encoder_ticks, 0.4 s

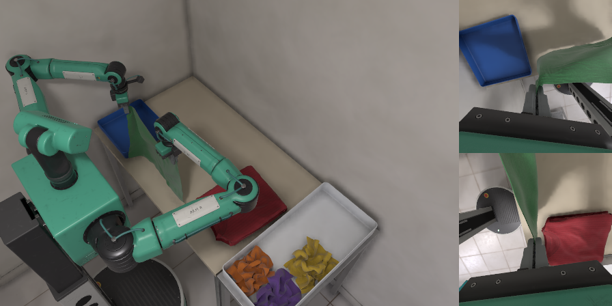R joints 91 16 -84 114 -86 95 8, 433 28 345, 0 0 -100, 100 0 0, 2. L joints 127 78 -123 126 -82 89 -160, 432 393 344, -1 0 -100, -42 -91 0, 2. Torso joints 767. Base. Camera 27 -800 1543, 39 47 -79, 77 -64 0
3087,2231,1094,3341,1067,3132,2135,2,3498,2940,650,3476,1117,3063,229,2,767,0,0,2048

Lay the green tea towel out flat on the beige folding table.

3056,2239,1056,3299,998,3103,2081,0,3430,2903,635,3430,1062,2972,242,0,767,0,0,2048
